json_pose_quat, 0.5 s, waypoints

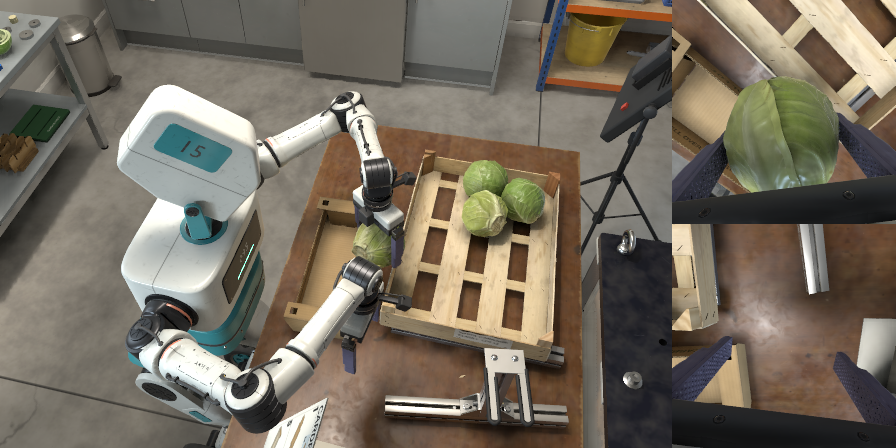R 433 -68 945, -1 0 -100, -13 -99 0, 128. L 411 191 956, 4 1 -100, 80 -60 3, 118. Base. Camera 593 -701 2170, -19 60 -78, 96 27 -4
{"right": {"position": [0.433, -0.068, 0.945], "rotation": [0.000, 0.998, -0.065, -0.003], "gripper": 0.128}, "left": {"position": [0.411, 0.191, 0.956], "rotation": [0.005, 0.895, 0.446, 0.019], "gripper": 0.118}, "base": [0.000, 0.000, 0.000]}

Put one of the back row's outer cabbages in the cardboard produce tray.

{"right": {"position": [0.432, -0.068, 0.945], "rotation": [0.000, 0.998, -0.065, -0.002]}, "left": {"position": [0.308, 0.145, 0.938], "rotation": [0.000, 0.913, 0.407, 0.000], "gripper": 0.100}}
